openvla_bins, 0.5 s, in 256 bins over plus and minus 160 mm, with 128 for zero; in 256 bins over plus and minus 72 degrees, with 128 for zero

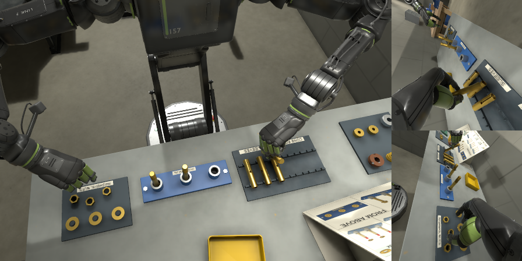R -310 122 683, -1 47 88, 96 26 -13, 34, tips 15 13 124, 15 80 126, 6 43 74, -10 40 66, -21 39 60. L 222 68 722, 14 81 57, 96 -25 11, 3, tips 15 -35 124, 16 -60 126, 7 -45 63, -10 -43 55, -22 -41 51. Base. Camera 786, 1 -47 -88

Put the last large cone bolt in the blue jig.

128 128 128 128 128 128 89 128 128 128 128 128 128 128 128 128 128 128 128 128 128 128 64 129 116 93 135 122 0 128 128 128 128 128 128 128 128 128 128 128 128 128 128 128 128 128 128
